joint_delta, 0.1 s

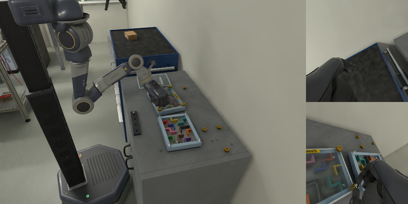R joints 41 -3 -33 120 -29 -91 43, 377 -322 60, 0 0 -100, 53 -85 0, 3, tips 18 33 106, 18 59 108, 7 44 72, -10 41 65, -21 40 58. L joints 79 94 -46 114 90 -98 34, 398 312 383, 0 0 -100, -100 0 0, 96, tips 15 12 123, 21 -106 124, 4 -106 125, -13 -107 122, -28 -104 102. Torso joints 690. Base. Camera 17 -979 643, 36 72 -60, 90 -44 0

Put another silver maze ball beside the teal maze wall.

R502569505446510463558499t500501500i500499499m500500500r500500500l500500500 B500500500
